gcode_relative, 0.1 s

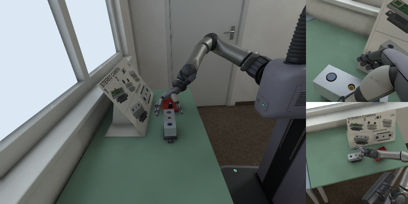R 506 59 110, -4 61 -79, 100 7 1, 81, tips 13 -11 103, 17 89 104, 4 89 106, -10 90 102. Base. Camera 484 576 458, 14 -86 -49, -99 -11 -10

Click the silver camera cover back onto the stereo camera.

G91 G1 X-10.5 Y-8.7 Z14.8 A0.2 B0.0 C-0.3 S80.6
